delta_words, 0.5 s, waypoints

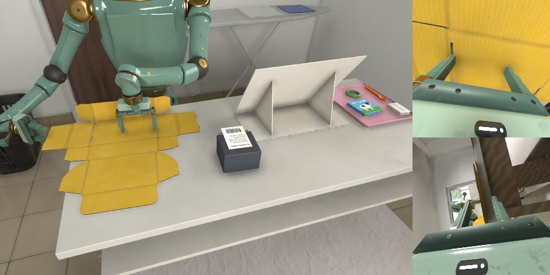R -611 617 803, 93 2 -37, -2 100 1, 46. L -262 605 829, 0 100 0, -99 0 -13, 110. Base. Camera 1400, 0 62 79, 100 1 0

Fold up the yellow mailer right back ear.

R left 20 up 26 near 11 tipaway 3 tipleft 8 L right 1 down 7 away 1 tipaway 0 open 1 B500500500
